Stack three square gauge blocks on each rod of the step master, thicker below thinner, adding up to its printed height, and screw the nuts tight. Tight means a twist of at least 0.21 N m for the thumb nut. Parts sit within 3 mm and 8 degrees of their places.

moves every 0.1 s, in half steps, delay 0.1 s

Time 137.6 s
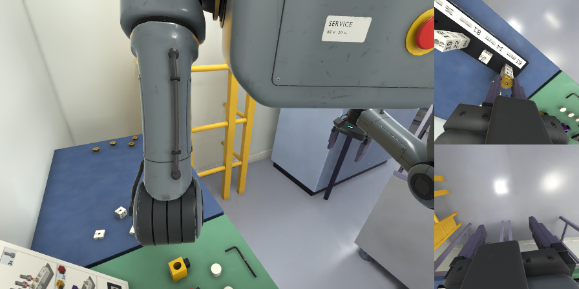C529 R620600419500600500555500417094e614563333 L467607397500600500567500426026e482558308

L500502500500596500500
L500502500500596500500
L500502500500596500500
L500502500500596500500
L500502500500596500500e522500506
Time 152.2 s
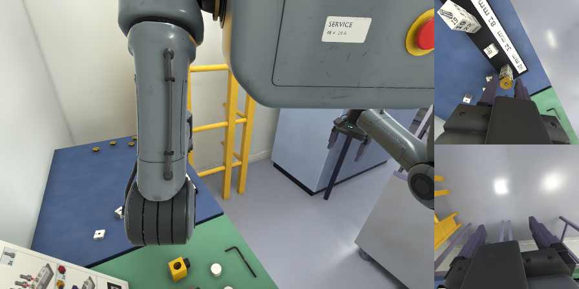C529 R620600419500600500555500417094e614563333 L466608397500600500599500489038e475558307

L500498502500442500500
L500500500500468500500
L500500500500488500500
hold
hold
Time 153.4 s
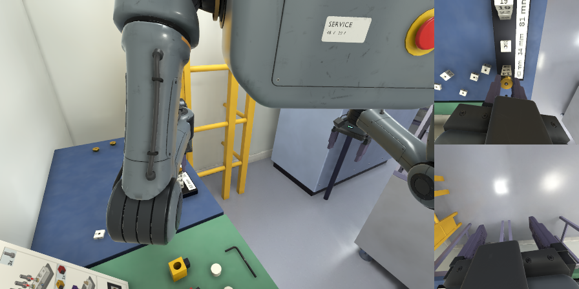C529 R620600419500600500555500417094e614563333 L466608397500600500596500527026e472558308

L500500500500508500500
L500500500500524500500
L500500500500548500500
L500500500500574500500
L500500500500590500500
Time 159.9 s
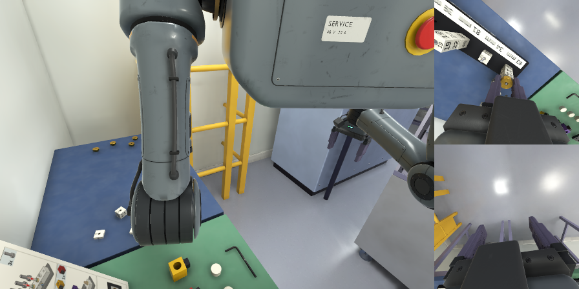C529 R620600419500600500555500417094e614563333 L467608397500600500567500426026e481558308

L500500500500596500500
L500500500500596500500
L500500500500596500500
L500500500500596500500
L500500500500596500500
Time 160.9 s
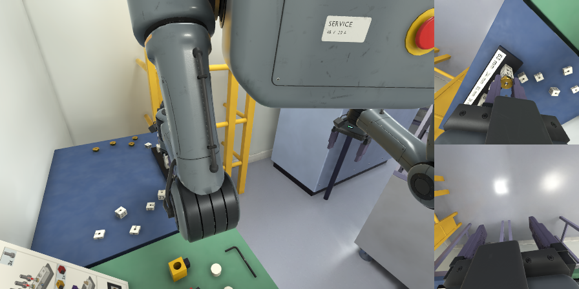C529 R620600419500600500555500417094e614563333 L466608397500600500438500421026e493558311

L500500500500500500500
hold
L500500500500500500512
hold
hold
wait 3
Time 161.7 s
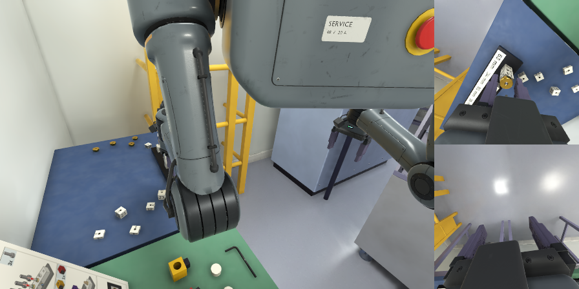C529 R620600419500600500555500417094e614563333 L467608397500600500438500421038e493558311

L500500500500492500500
L500500500500476500500
L500500500500454500500
L498500500500426500500
L500500500500408500500
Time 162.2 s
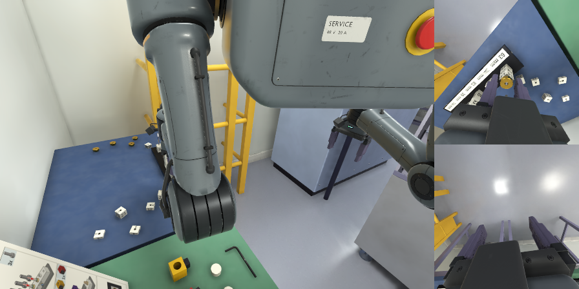C529 R620600419500600500555500417094e614563333 L466608397500600500470500405038e491558310

L500500500500404500500
L500500500500404500500
L500500500500404500500
L500500500500404500500
L500500500500404500500
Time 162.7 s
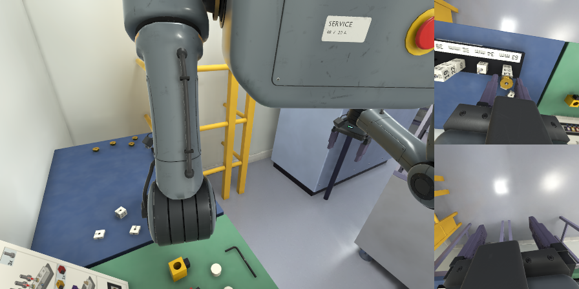C529 R620600419500600500555500417094e614563333 L466608397500600500559500419038e483558308

L500500500500406500500e465500496
L500500500500406500500
L500500500500404500500
L500500500500404500500
L500500500500418500500
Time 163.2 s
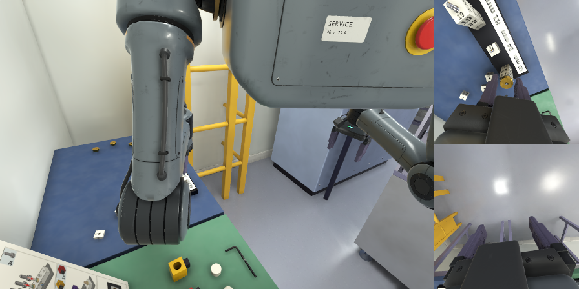C529 R620600419500600500555500417094e614563333 L466608397500600500600500498038e474558307

L500500500500442500500
L500500500500468500500
L500500502500488500500
hold
L500498500
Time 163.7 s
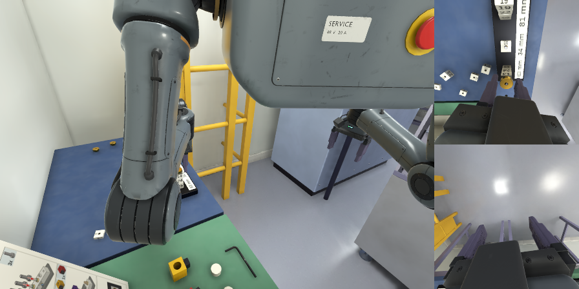C529 R620600419500600500555500417094e614563333 L466608397500600500596500527038e471558308

hold
L500500500500500500462
hold
L500500500
hold
hold
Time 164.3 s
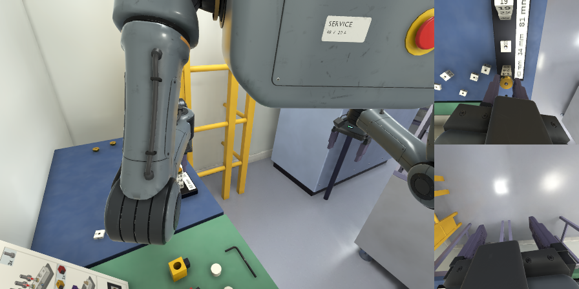C529 R620600419500600500555500417094e614563333 L466608397500600500596500527026e471558308

hold
L500500500500508500500
L500500500500524500500
L500500500500548500500
L500500498500574500500
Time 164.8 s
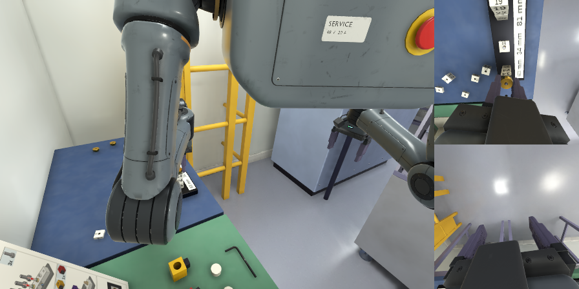C529 R620600419500600500555500417094e614563333 L466608397500600500599500514026e473558308

L500500498500590500500
L500500498500596500500
L500500498500596500500
L500500498500596500500
L498500498500596500500
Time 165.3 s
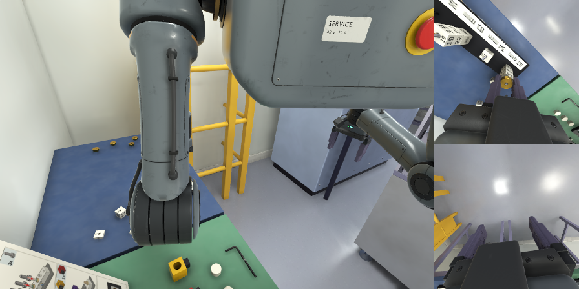C529 R620600419500600500555500417094e614563333 L467608397500600500574500433026e482558307

L498500498500596500500
L498500498500596500500
L498500498500596500500
L498500500500596500500
L498500500500594500500e520500508
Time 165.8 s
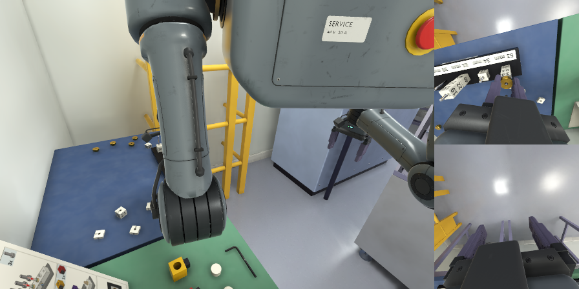C529 R620600419500600500555500417094e614563333 L467608397500600500490500401026e491558310

L498500500500582500500
L498500500500558500500
L498500500500532500500
L498500500500512500500
hold
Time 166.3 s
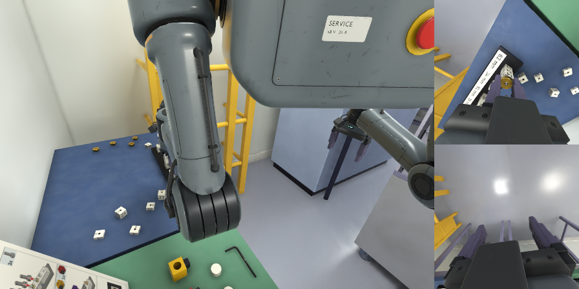C529 R620600419500600500555500417094e614563333 L467608397500600500438500421026e494558311

hold
L498500500500500500512
hold
hold
hold
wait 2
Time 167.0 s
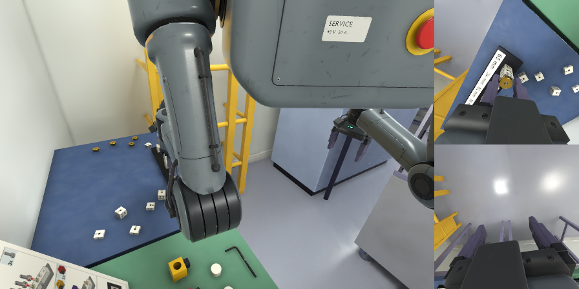C529 R619600419500600500555500417094e614563333 L466608397500600500438500422038e494558311

L502500500500490500500
L502500500500476500500
L500500500500454500500
L500500500500426500500
L500500500500408500500
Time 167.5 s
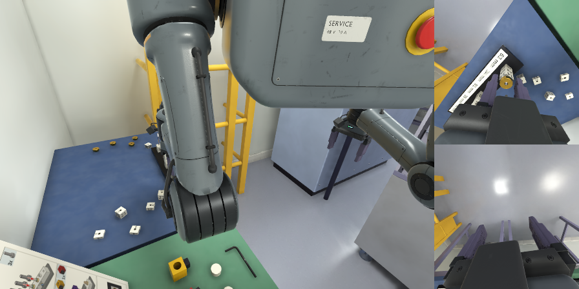C529 R620600419500600500555500417094e614563333 L467608397500600500461500408038e491558310

L500500500500404500500
L500500500500404500500
L500500500500404500500
L500500500500404500500
L500500500500404500500
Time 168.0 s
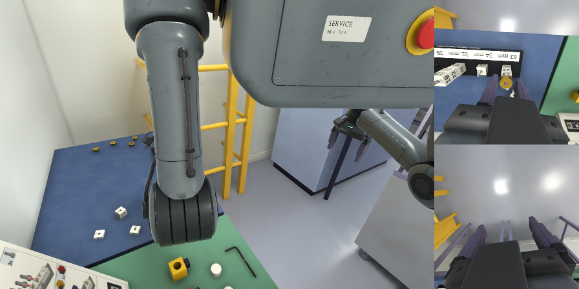C529 R620600419500600500555500417094e614563333 L467608397500600500551500414038e483558307

L500500500500404500500
L500500500500404500500
L500500500500406498500
L500500500500406498500
L500500500500418500500
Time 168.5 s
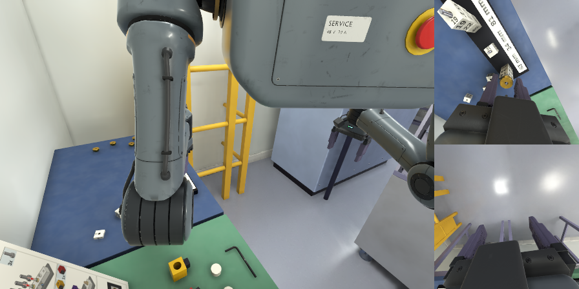C529 R619600419500600500555500417094e614563333 L466608397500600500599500489038e475558307

L500500500500442500500
L500500500500468500500
L500500502500488500500
hold
L500500500
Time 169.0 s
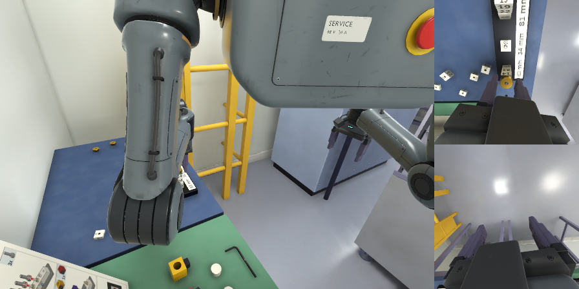C529 R620600419500600500555500417094e614563333 L466608397500600500596500527038e473558307

hold
L500500500500500500462
L500500500
hold
hold
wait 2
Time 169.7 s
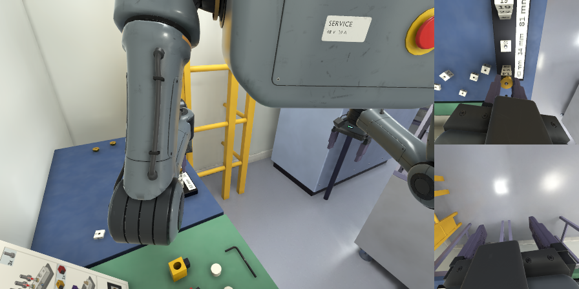C529 R620600419500600500555500417094e614563333 L466608397500600500596500527026e473558307

L500500500500508500500
L500500500500524500500e498502502
L500500500498548500500
L500500500500574500500
L500500500500590500500
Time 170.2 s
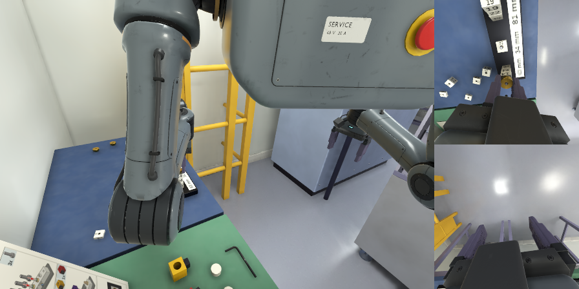C529 R619600419500600500555500417094e615563333 L466608397500600500600500500026e475558307

L500500500500596500500
L500500500500596500500
L500500500500596500500
L500500500500596500500
L500500500500596500500
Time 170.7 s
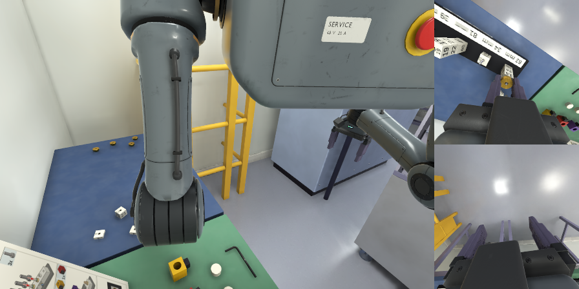C529 R620600419500600500555500417094e615563333 L466608397500600500560500420026e483558308

L500500500500596500500
L500500500500594500500
L500500500500594500500
L500500500500596500500
L500500500500582500500
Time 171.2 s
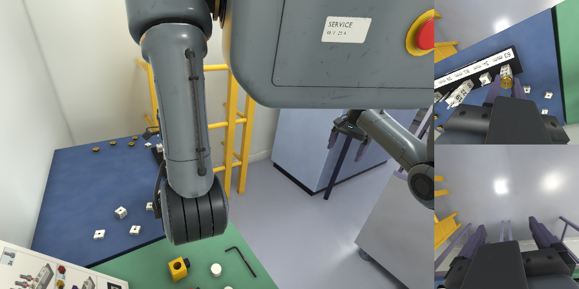C529 R620600419500600500555500417094e614563333 L466608397500600500472500404026e491558310

L500500500500558500500
L500500500500534500500
hold
hold
L500500500500500500512
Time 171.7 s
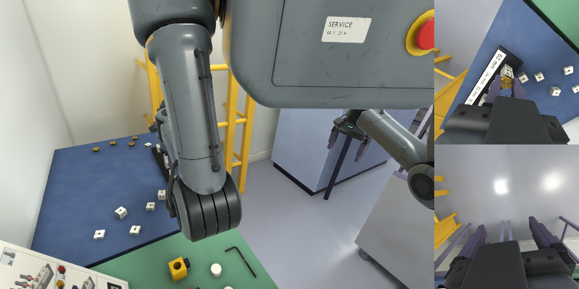C529 R620600419500600500555500417094e614563333 L466608397500600500438500421026e494558311

hold
hold
hold
L500500500500498500500
L500500500500484500500
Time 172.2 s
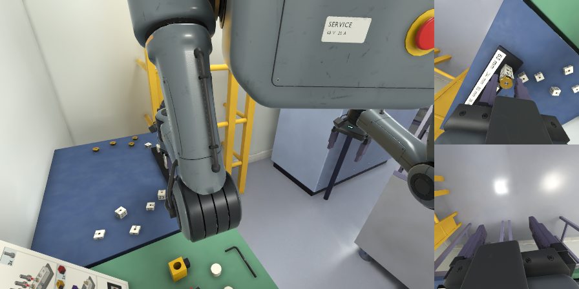C529 R620600419500600500555500417094e614563333 L466608397500600500438500421038e494558311

L500500500500466500500
L500500500500436500500
L500500498500408500500
L500500498500398500500e467498488
L500500500500398500500
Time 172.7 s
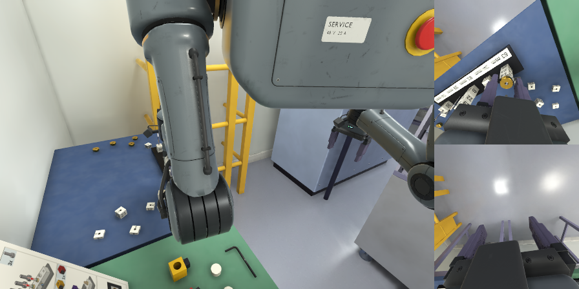C529 R620600419500600500555500417094e614563333 L466608397500600500491500400038e488558309

L500500500500398500500
L500500500500396500500
L500500500500396500500
L500500500500402500500
L500500500500426500500
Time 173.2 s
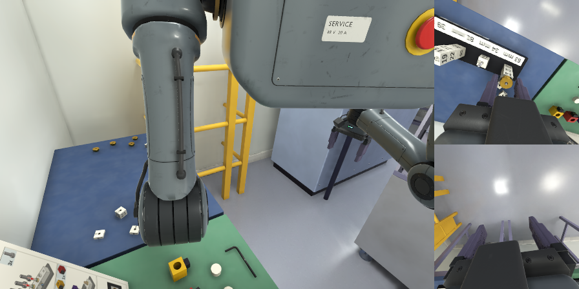C529 R619600419500600500555500417094e614563333 L466608397500600500579500439038e480558307

L500500500500454500500
L500500500500478500500
hold
hold
L500500500500500500462
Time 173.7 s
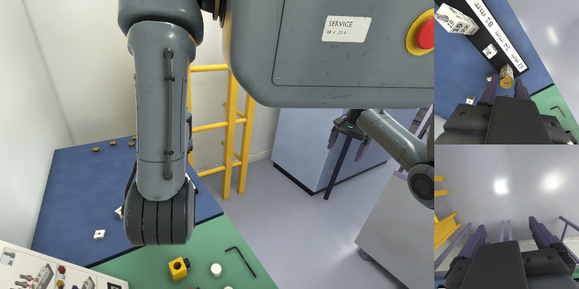C529 R620600419500600500555500417094e614563333 L466608397500600500594500465038e478558307

hold
hold
hold
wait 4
L500500500500502500500
L500500502500516500500
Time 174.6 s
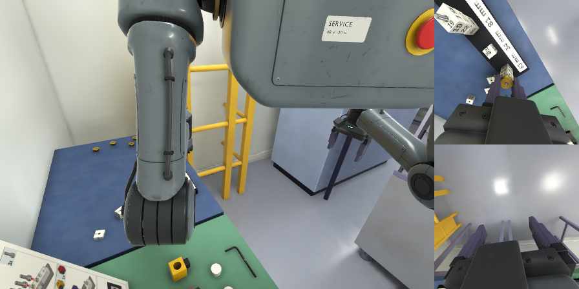C529 R620600419500600500555500417094e614563333 L466608397500600500594500465026e478558307

L500500502500534500500
L500500502500560500500
L500500502500582500500e521500502
L500500502500590500500
L500500502500592500500
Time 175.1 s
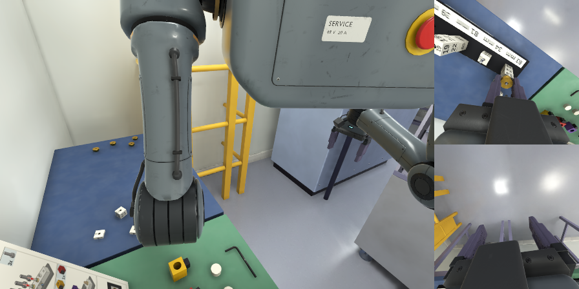C529 R619600419500600500555500417094e614563333 L466608397500600500564500423026e483558308

L502500502500592498500
L502500502500588498500
L500500500500570500500
L500500500500548500500
L500500500500526500500
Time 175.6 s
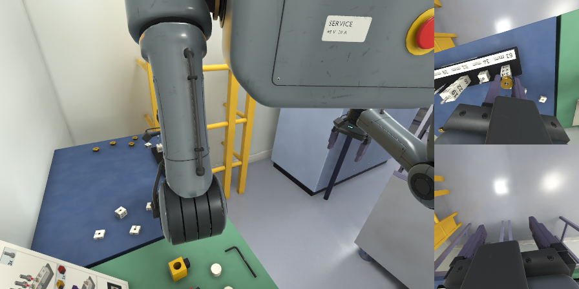C529 R620600419500600500555500417094e614563333 L466608397500600500495500400027e489558310

hold
hold
L500500500500502500513
hold
hold
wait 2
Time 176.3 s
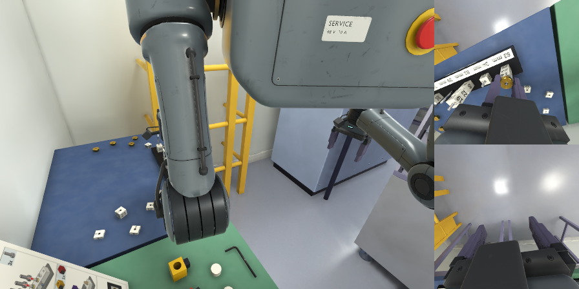C529 R620600419500600500555500417094e614563333 L466608397500600500488500401029e489558310

hold
hold
hold
L500498500
L500488500
L500476500
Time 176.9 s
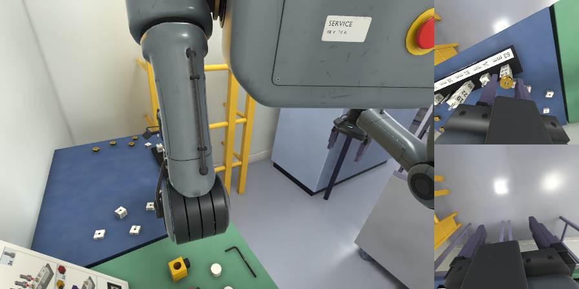C529 R620600419500600500555500417094e614563333 L467607397500600500488500401040e490558310

L500460500
L500450500
L500458502
L500472502e495504505
L500486500
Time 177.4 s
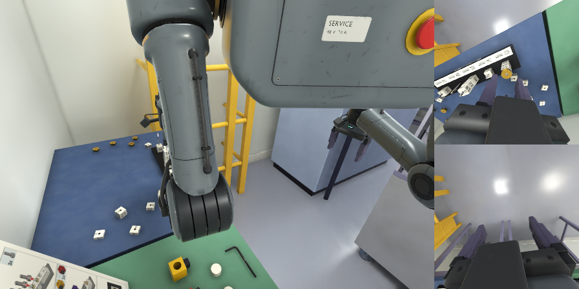C529 R620600419500600500555500417094e614563333 L467597397500600500488500401040e490558311

hold
hold
hold
B501497501
B505488503
B510476507
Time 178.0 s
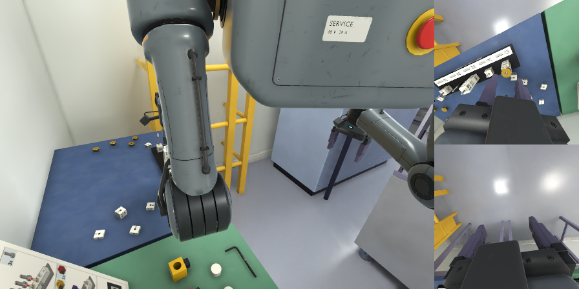C529 R620600420500600500556500417094e617563334 L467596397500600499488499401040e492558312

B514465510
B518456512
B521449514
B522445515
B523444516
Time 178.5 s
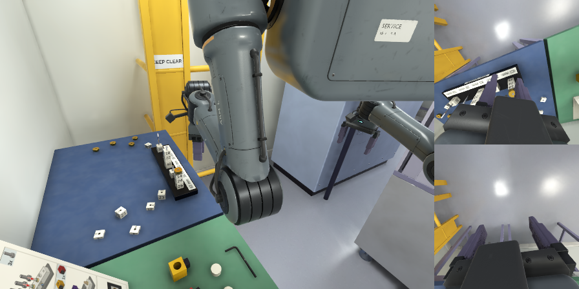C529 R641600436500600500560500420094e641563350 L490596406500600500493500400040e518558322

B522446515
B520451514
B517458512
B514467509
B509478506
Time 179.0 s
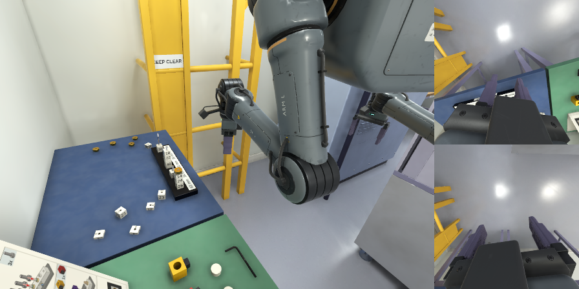C529 R662600454500600500564500423094e665563367 L512596416500600500498500400040e544558333

B504491503
hold
hold
hold
hold
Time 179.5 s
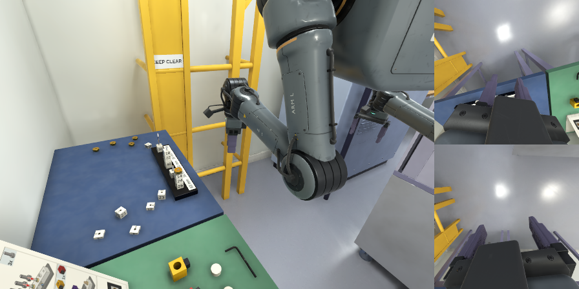C529 R662600455500600500564500423094e667563369 L513596417500600500498500400040e546558334

hold
hold
L500500500500484500500
L500500500500466500500
L500500500500442500500
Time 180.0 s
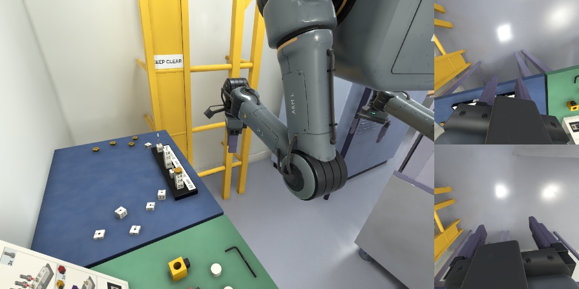C529 R663600455500600500564500423094e667563369 L513596417500600500511500401040e545559334

L500500500500422500500
L500500500500414500500
L500500500500416500500
L500500500500434500500
L498498498500454500500
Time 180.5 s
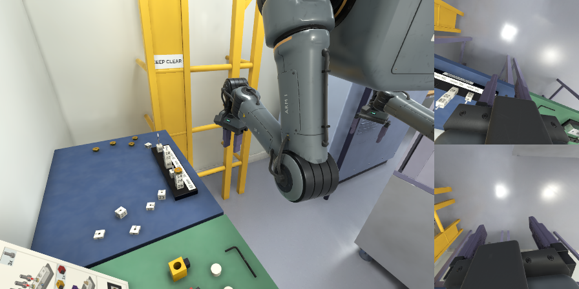C529 R663600455500600500564500423094e667563369 L513596417500600500575500434040e540559332

L493494493500464500500
L483490487500464500500
L465494476500464500500
L451500466500466500500
L446506461500466500500
